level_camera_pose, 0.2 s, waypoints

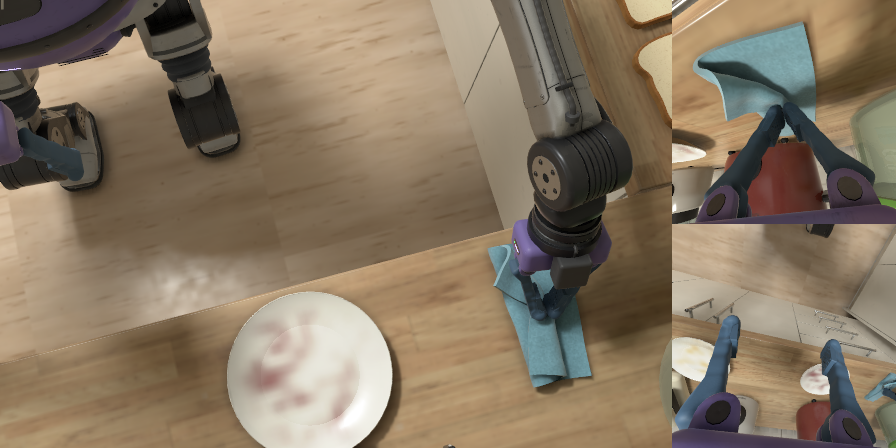R -298 689 199, 0 100 0, 97 0 26, 100. L 233 846 102, 6 87 -49, 99 0 12, 1. Camera 1787, 0 98 22, 100 0 0
R425672300500600500597500526100 L558711276506587451599500512001

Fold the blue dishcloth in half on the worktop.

L558712276506587451599500512003
